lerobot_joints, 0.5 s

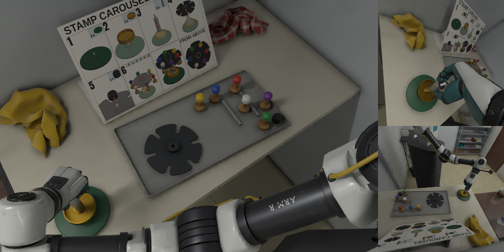R joints 41 -6 57 -41 -105 97, 547 -283 125, 0 1 -100, -20 -98 -1, 23, tips 17 28 124, 24 66 125, 6 67 125, -10 43 56, -22 42 51. Torso joints 429. Base. Camera 294 -8 885, -3 -52 -85, -100 2 2
{"j1.pos": 41.3, "j2.pos": -5.9, "j3.pos": 56.7, "j4.pos": -41.3, "j5.pos": -105.2, "j6.pos": 97.2, "grip.pos": 24, "thumb_x.pos": 16.6, "thumb_y.pos": 28.3, "thumb_z.pos": 124.1, "index_x.pos": 24.3, "index_y.pos": 65.8, "index_z.pos": 125.5, "middle_x.pos": 5.7, "middle_y.pos": 66.9, "middle_z.pos": 125.2, "ring_x.pos": -10.0, "ring_y.pos": 43.1, "ring_z.pos": 55.6, "little_x.pos": -21.9, "little_y.pos": 41.6, "little_z.pos": 50.8, "t1.pos": 428.8, "forward.pos": 0.0, "left.pos": 0.0, "turn_left.pos": 0.0}

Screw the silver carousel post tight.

{"j1.pos": 23.9, "j2.pos": -1.3, "j3.pos": 88.9, "j4.pos": -22.9, "j5.pos": -82.5, "j6.pos": 34.3, "grip.pos": 39, "thumb_x.pos": 15.6, "thumb_y.pos": 20.3, "thumb_z.pos": 124.1, "index_x.pos": 23.3, "index_y.pos": 73.8, "index_z.pos": 125.5, "middle_x.pos": 5.7, "middle_y.pos": 73.7, "middle_z.pos": 125.5, "ring_x.pos": -9.8, "ring_y.pos": 38.5, "ring_z.pos": 62.3, "little_x.pos": -20.9, "little_y.pos": 38.2, "little_z.pos": 56.8, "t1.pos": 428.8, "forward.pos": 0.0, "left.pos": -0.2, "turn_left.pos": 0.0}
